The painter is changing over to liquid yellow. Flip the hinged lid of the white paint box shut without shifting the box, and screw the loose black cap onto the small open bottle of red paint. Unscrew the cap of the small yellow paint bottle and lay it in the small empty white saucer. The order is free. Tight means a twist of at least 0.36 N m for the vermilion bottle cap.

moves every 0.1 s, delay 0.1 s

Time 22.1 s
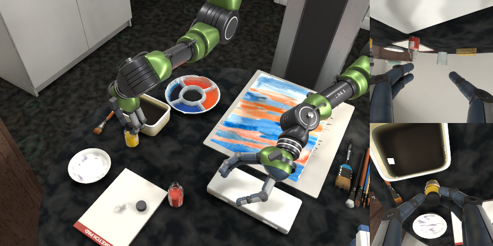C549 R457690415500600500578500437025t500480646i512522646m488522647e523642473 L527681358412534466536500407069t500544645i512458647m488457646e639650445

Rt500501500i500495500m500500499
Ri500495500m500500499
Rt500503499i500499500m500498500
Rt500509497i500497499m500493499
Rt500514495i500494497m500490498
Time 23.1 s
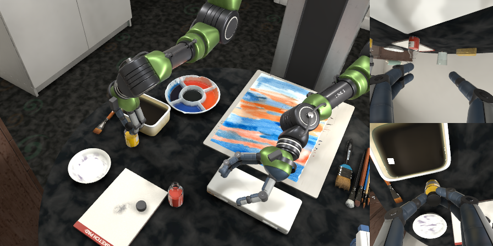C549 R457690415500600500578500437017t500484645i512517646m488521647e523642473 L527681358412534466536500407069t500544645i512458647m488457646e639650445

R500473491t500512495i500491497
R498466477
R498463462500499499500t500513495i500491497m500487496
R498464449t500514494i500489496m500486495
R502466442
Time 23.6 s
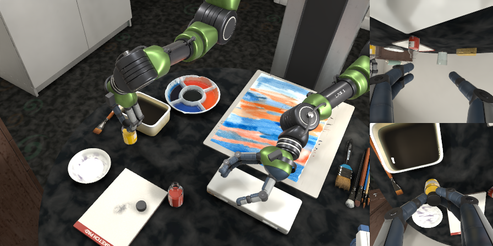C549 R457682411500600500578500437017t500485645i512517646m488521647e520639468 L527681359412534466536500407069t500544645i512458647m488457646e639650445

R508470439
R517476440 L501499501
R527482441
R536489444
R543493447
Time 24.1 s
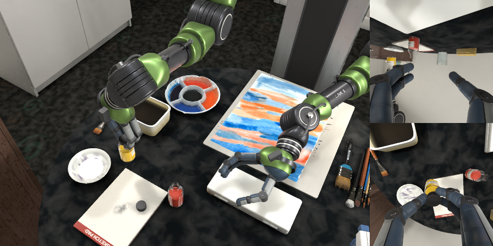C549 R460670385501600501578500438017t500485645i512517646m488521647e515625449 L527681358412534466536500407069t500544645i512458647m488457646e639650445

R546496449
R549498451
R551500454
R556502460499499500500
R560505469
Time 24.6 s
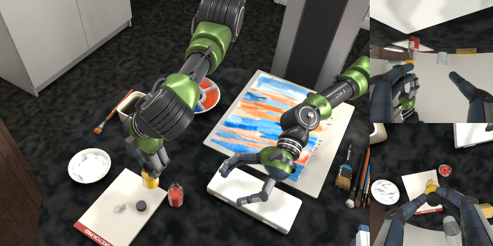C549 R478669363500600501578500438017t500485645i512517646m488521647e521612434 L527681358412534466536500407069t500544645i512458647m488457646e639650445

R563508480
R562510489
R557510496
R549509500
R539508502
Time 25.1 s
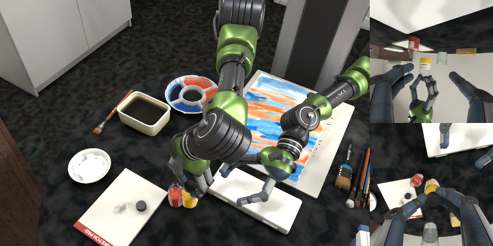C549 R502672354500600500579500438016t500485645i512517646m488521647e532609428 L527681358412534466536500407069t500544645i512458647m488457646e639650445

R528505502
hold
hold
hold
hold
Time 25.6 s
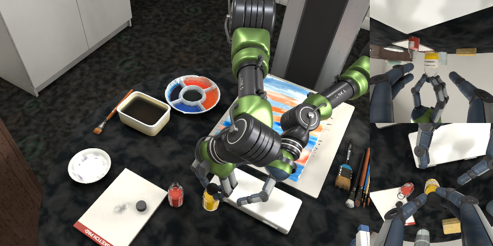C549 R513675354500600500579500438016t500485645i512517646m488521647e537611429 L527681358412534466536500407069t500544645i512458647m488457646e639650445

hold
hold
hold
R500499502
hold
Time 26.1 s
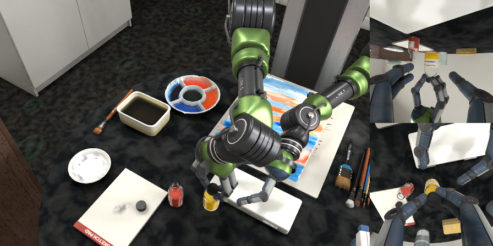C549 R513675354500600500579500438016t500485645i512517646m488521647e537611429 L527681358412534466536500407069t500544645i512458647m488457646e639650445

Rt500513495m500485494
hold
hold
hold
L489503497
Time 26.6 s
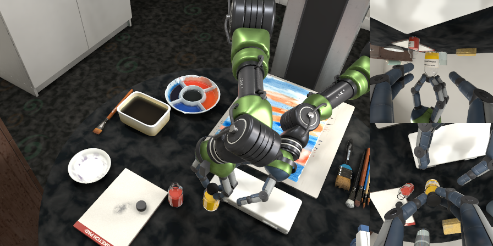C549 R513675354500600500579500438016t500485645i512516646m488520646e537611429 L527681358412534466536500407069t500544645i512458647m488457646e639650445

L479508493
L473510490
L473510490
L477508492
R500498502 L482506494
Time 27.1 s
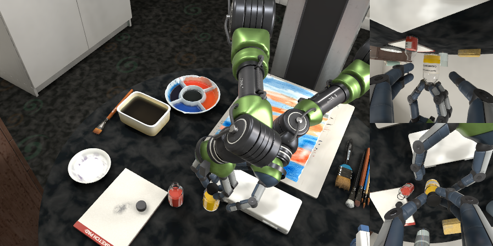C549 R513675354500600500579500438016t500485645i512516646m488520646e537611429 L520684355412534466536500407069t500544645i512458647m488457646e632650440

hold
L495501499
hold
hold
hold
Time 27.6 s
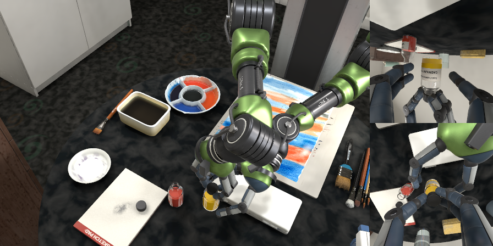C549 R513675354500600500579500438016t500485645i512516646m488520646e537611429 L515686354412534466536500407069t500544645i512458647m488457646e628649437

hold
hold
L499499501
hold
hold
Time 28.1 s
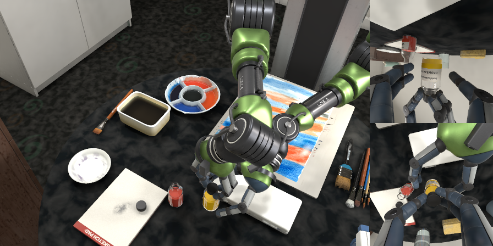C549 R513675354500600500579500438016t500485645i512516646m488520646e537611429 L515686354412534466536500407069t500544645i512458647m488457646e628649437

hold
Lt500496500i500504500m500504500
Lt500495500i500505500m500505500
Lt500495500m500505500
Lt500495500i500505500m500505500
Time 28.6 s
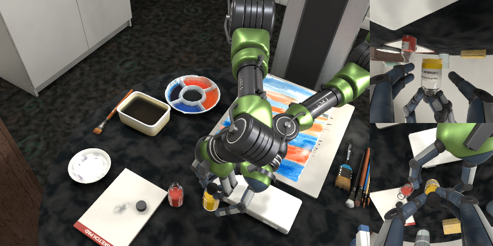C549 R513675354500600500579500438016t500485645i512516646m488520646e537611429 L515686354412534466536500407066t500543646i512459647m488459646e628649437

Lt500495500i500505500m500505500
Lt500495500i500505500m500505500
Lt500495500i500505500m500505500
Lt500495500i500505500m500505500
Lt500495500i500505500m500505500
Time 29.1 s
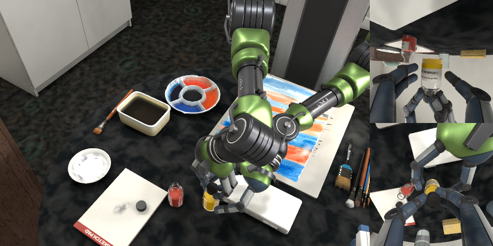C549 R513675354500600500579500438016t500485645i512516646m488520646e537611429 L515686354412534466536500407051t500535646i512467647m488466646e628649437

Lt500495500i500505500m500505500
Lt500495500i500505500m500505500
Lt500495500i500505500m500505500
Lt500495500i500505500m500505500
Lt500499500i500505500m500505500
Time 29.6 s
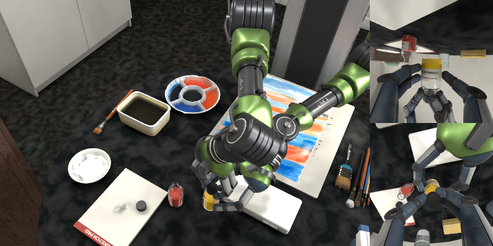C549 R513675354500600500579500438016t500485645i512516646m488520646e537611429 L515686354412534466536500407037t500528646i512473647m488473646e628649437

Lt500493498i500506499m500505499
Lt500478491i500516494m500516495
Lt500465483i500526489m500525490
Lt500463480i500529487m500529488
Lt500464481i500530488
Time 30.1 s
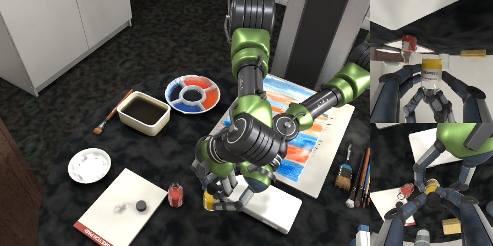C549 R513675354500600500579500438017t500485645i512516646m488520646e537611429 L515686354412534466536500407033t500525645i512475646m488475646e628649437

Lt500465482
hold
hold
Rt500522489i500482492m500478491
Rt500533480i500473486m500469485
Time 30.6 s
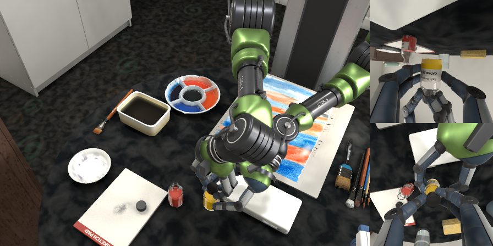C549 R513675354500600500579500438017t500484645i512516646m488520646e537612429 L515686354412534467535500407031t500524644i512475646m488476646e628649437

Rt500534479
Rm500468485
Rt500533480
Rm500468484
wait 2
R499498500500488500500
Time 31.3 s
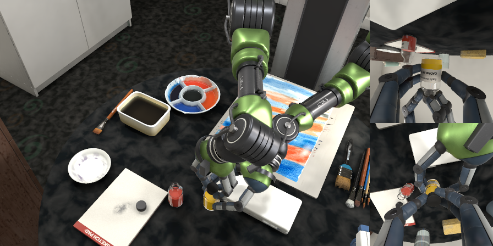C549 R513675354500600500579500438015t500486645i512515645m488520646e537612429 L515686354412534467536500407031t500524644i512475646m488476646e627649437

R499498500500476500500
R499498500500469501500
R499498501500470501500
R499498501500478501500 L500500502500500500500t500466484i500531487m500530487
L500500502
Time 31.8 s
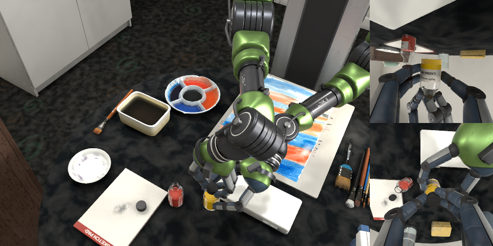C549 R513675354500600500592500462015t500485645i512515645m488519646e539617433 L515686353412534466536500407031t500523643i512474647m488475647e627649437

Lt500469485i500533485m500532485
hold
hold
R500498500499492500500
R500498500499486500500
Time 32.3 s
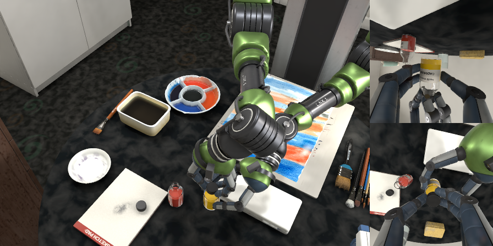C549 R513675354500600501596500471015t500485645i512515645m488519646e539619435 L515686353413534465537501407031t500522643i512474647m488474647e627649437

R500498500500482500500
R500499500500482500500
R500499500500486500500
Lt500469487i500534485m500532485
hold
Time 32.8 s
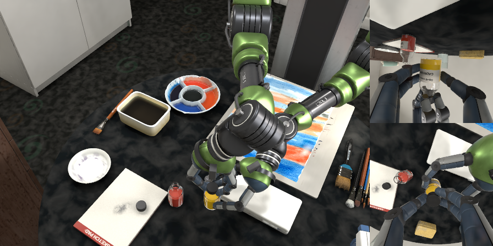C549 R513675354501600500599499489015t500485645i512515645m488519646e539622438 L515686353413534465538501407031t500522643i512474647m488474647e627649437

hold
hold
R500498501500492501500
R500498501500486501500
R500498500499481501500
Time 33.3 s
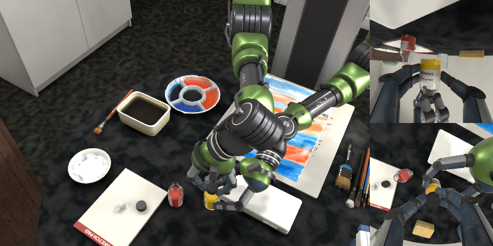C549 R513675354501600500600499493015t500485645i512515645m488519646e539623439 L515686353413534465538501407031t500522643i512474647m488475647e627649437

R500499500499481500500
R500499500499486500500
hold
hold
Lt500466484i500530487m500529487
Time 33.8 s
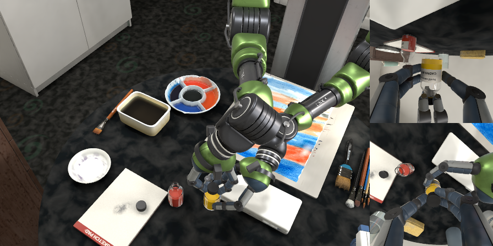C549 R513675354500600500599500513014t500486645i512515645m488520646e539626442 L515686354413534466537500407031t500524644i512476646m488477646e627649437

hold
hold
R499498501500487500500
R499498500500473500500
R499498500500459500500
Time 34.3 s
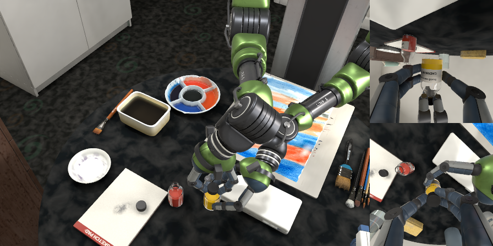C549 R513675354500600500599500517014t500486645i512515645m488520646e539626442 L515686354412534466536500407031t500525644i512476646m488477646e627649437

R499498500500451501500
R499498499499448501500
R499498499499449501500
R499498499499455500500
R500499499499463500500
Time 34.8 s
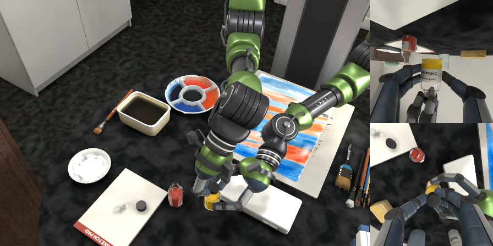C549 R513675353500600501569499573014t500486645i512515645m488520646e538632450 L515686354412534466536500407031t500524644i512476646m488477646e627649437

R499498500499476500500
hold
hold
hold
hold
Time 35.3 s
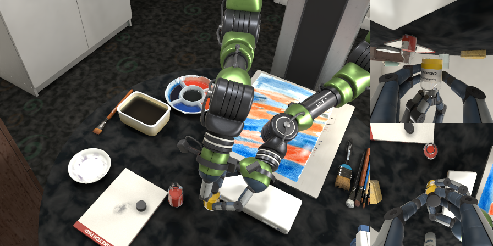C549 R513674353500600500541500591014t500486645i512514645m488520646e536634452 L515686354412534466536500407031t500524644i512476646m488477646e627649437

hold
R500499501t500518492i500487495m500483494
Rt500499500i500499500m500499500
Rt500498500i500501500m500501500
Rt500497500i500502500m500502500
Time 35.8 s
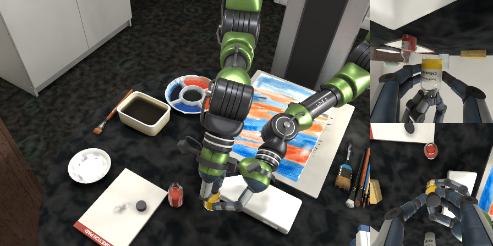C549 R513674353500600500541500591016t500485645i512515645m488521646e536634452 L515686354412534466536500407031t500525644i512476646m488477646e627649437

Rt500497500i500503500m500503500
Rt500491500i500507500m500507500
Ri500509500m500507500
Rt500493500m500507500
Ri500504500m500502500
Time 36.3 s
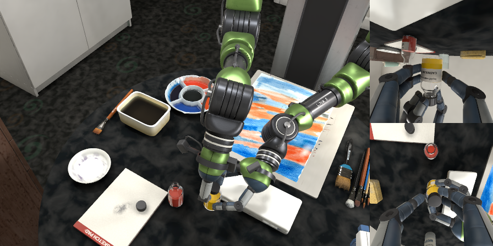C549 R513674352500600500541500591032t500476645i512522646m488528646e536634452 L515686354412535466536500407031t500525644i512476646m488477645e627649437

Rm500498500
R501500502500508500500m500496500
R501499502500523500500i500500501
R501499502500539500500
R501499501500551500500
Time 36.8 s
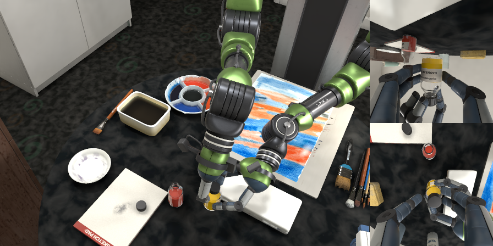C549 R513675353500600500548500588037t500473645i512526646m488527646e537633452 L515686354412534466536500407031t500525644i512476646m488477645e627649437

R501499501500558500500
R500498501500561501500
R500498501500562501500
R499498502500562501500
R500498502500561501500
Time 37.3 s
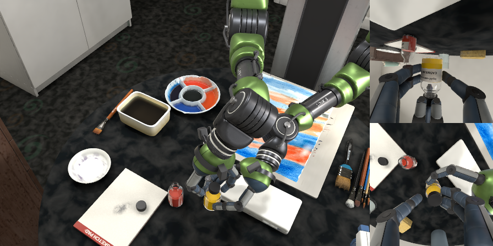C549 R513675353501600500596499528036t500473645i512526647m488527646e539627444 L515686354412534466536500407031t500525644i512476646m488477645e627649437

R500498502500558501500
R500498502501552501500
R500499502501544501500
R500498502501532501500
R500498502500519500500
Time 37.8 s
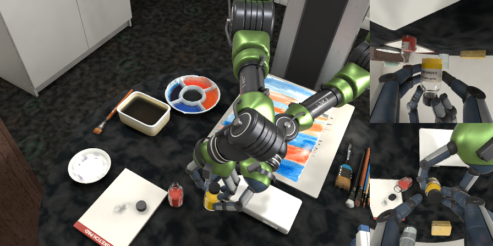C549 R513675353500600500588500452036t500473645i512526647m488527646e538614431 L515686354412534466536500407031t500525644i512476646m488477645e627649437

hold
hold
hold
hold
R502500502
